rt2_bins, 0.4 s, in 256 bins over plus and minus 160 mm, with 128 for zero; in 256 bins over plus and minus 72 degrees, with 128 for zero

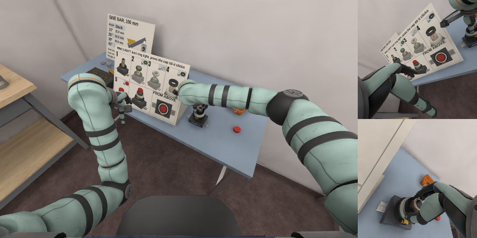R 545 -102 945, 0 0 -100, 64 -77 0, 36, tips 14 14 104, 18 63 105, 3 63 105. L 432 194 1064, 0 0 -100, -100 0 0, 81, tips 13 10 103, 18 -89 104, 3 -90 105. Base. Head 0 50. Camera 92 0 1463, 61 0 -79, 0 -100 0

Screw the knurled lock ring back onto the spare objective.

0 128 128 128 128 128 128 118 128 109 132 129 143 131 128 137 130 128 128 128 128 128 128 0 128 128 128 128 128 128 128 128 128 128 128 128 128 128
